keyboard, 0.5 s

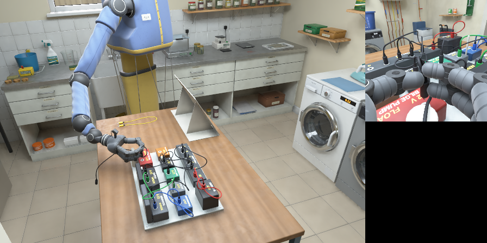R -224 757 1044, 93 16 -32, -34 10 -93, 0, tips 0 -14 159, 15 4 161, -15 12 161. Base. Camera 871, -2 50 87, 100 3 0

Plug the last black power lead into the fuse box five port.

-
